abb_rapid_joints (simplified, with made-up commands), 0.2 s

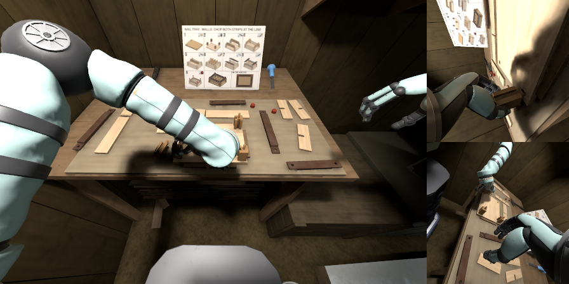R joints 14 99 22 108 158 -97 -4, 385 -352 255, 0 0 -100, 46 89 0, 38, tips 13 14 105, 17 65 105, 3 65 105. L joints 118 28 -109 113 124 -135 145, 438 117 84, -5 75 -66, -100 -9 -2, 24, tips 12 -19 104, 18 -53 105, 4 -58 105. Torso joints 225. Base. Head 1 42. Camera 152 -2 464, 64 1 -77, 1 -100 0
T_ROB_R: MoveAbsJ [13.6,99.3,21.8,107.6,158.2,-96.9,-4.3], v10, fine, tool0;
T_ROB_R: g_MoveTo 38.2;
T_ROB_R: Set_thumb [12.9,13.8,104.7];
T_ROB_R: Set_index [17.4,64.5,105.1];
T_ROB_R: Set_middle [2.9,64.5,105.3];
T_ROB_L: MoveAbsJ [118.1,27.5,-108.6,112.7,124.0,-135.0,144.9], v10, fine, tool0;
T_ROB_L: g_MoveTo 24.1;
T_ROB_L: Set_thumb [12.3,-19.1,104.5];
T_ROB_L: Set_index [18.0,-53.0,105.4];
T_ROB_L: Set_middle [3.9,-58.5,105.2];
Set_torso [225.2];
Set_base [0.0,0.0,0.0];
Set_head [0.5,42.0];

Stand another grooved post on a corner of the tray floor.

T_ROB_R: Set_thumb [12.4,13.4,104.3];
T_ROB_R: Set_index [17.4,64.6,105.1];
T_ROB_R: Set_middle [3.0,64.0,105.2];
T_ROB_L: MoveAbsJ [117.6,27.2,-108.9,112.5,123.4,-134.8,145.0], v30, fine, tool0;
T_ROB_L: g_MoveTo 8.9;
T_ROB_L: Set_thumb [12.5,-26.8,103.1];
T_ROB_L: Set_index [17.3,-48.3,104.2];
T_ROB_L: Set_middle [3.5,-55.7,104.6];
Set_base [-0.3,-0.1,0.0];
Set_head [0.6,42.0];
